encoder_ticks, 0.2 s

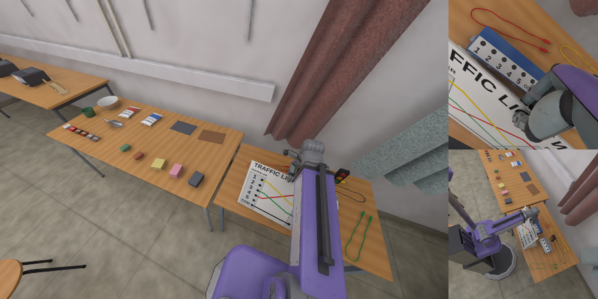R joints -4 94 4 0 -90 6, 518 48 252, -54 3 -84, 84 -4 -54, 0, tips 15 42 121, 21 55 121, 3 54 123, -12 54 119, -28 53 107. Torso joints 709. Base. Head 23 49. Camera 28 202 926, 61 26 -75, 39 -92 0
2006,3115,4,2045,1028,2118,0,15,42,121,21,55,121,3,54,123,-12,54,119,-28,53,107,709,0,0,2048,2309,2601

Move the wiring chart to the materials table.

2005,3118,4,2044,1023,2120,0,17,64,110,20,46,118,5,42,117,-12,51,118,-28,52,107,709,0,0,2048,2308,2601
